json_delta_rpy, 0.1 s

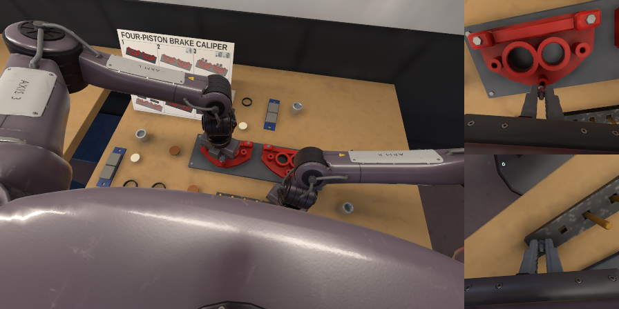R 257 -123 30, 0 0 -100, 49 87 0, 11. L 383 99 81, 0 0 -100, -25 -97 0, 11. Base. Camera 116 11 690, 42 8 -90, 19 -98 0

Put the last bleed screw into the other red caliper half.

{"right": {"position": {"x": 0.9, "y": 0.8, "z": 6.3}, "grip": 0.00}, "left": {"grip": 0.00}}
